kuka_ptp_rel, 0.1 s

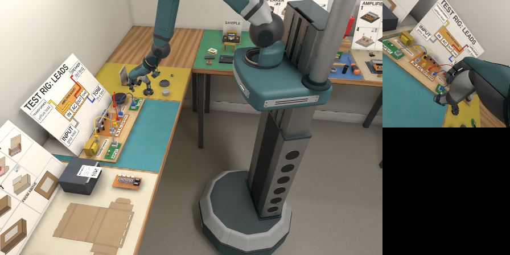R joints 23 43 123 -22 -5, 523 -182 996, -2 -5 -100, 95 -32 0, 36, tips 15 12 124, 16 82 125, 6 44 74. Torso joints 830. Base. Camera 426 836 1711, -9 -72 -69, -99 14 -2

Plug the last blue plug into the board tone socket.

PTP_REL {A1 0.26, A2 -0.51, A3 2.05, A4 -1.90, A5 0.22}
GRIP(41.2)
SET_index({index_x 0.0, index_y 1.2, index_z 0.0})
